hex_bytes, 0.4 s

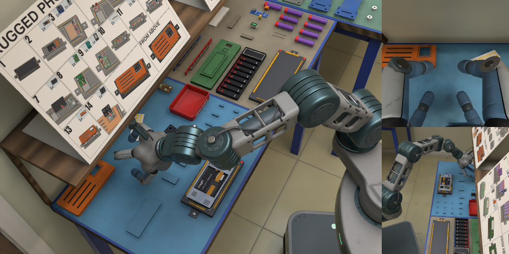R -226 978 623, -62 69 37, 78 51 36, 66, tips 0 -41 158, 43 0 158, 0 44 158, -44 0 158. Base. Camera 1061, -6 81 58, 100 8 0

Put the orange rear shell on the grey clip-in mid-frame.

865599B7186F86B801C3F800879801795800801800788801873800801800800800
